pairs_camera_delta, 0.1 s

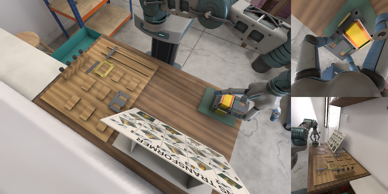R 412 40 583, -1 42 91, 48 -79 37, 72, tips 0 -45 158, 119 0 142, 0 45 158, -115 0 144. Base. Camera 617, 1 -42 -91

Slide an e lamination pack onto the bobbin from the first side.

position x=-2 y=-1 z=+0 rotation rx=-0.2 ry=+0.2 rz=-0.1 grip=-15 thumb thumb_x=+0 thumb_y=+33 thumb_z=-12 index index_x=+0 index_y=+0 index_z=+0 middle middle_x=+0 middle_y=-50 middle_z=-25 ring ring_x=+0 ring_y=+0 ring_z=+0 | base forward=+0 left=+0 turn_left=+0.0
